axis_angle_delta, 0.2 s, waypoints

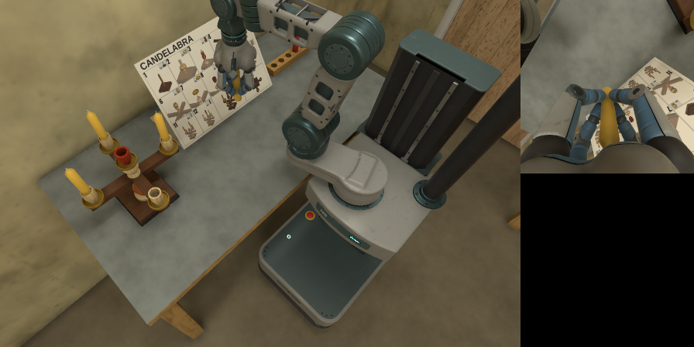R 134 -402 236, -1 -1 -100, 0 -100 1, 15, tips 0 -16 157, 17 0 157, 0 18 157, -18 0 157. Base. Camera 595 137 938, -37 -36 -86, -71 71 1

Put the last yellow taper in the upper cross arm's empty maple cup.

position: 6.4 2.1 0.0; rotation: 0.04 -0.04 1.00 8.0; gripper: 0.1; thumb: 0.0 1.2 -0.6; index: -1.8 0.0 -1.0; middle: 0.0 -1.7 -0.9; ring: 1.7 0.0 -0.9
base: -0.1 0.0 0.0
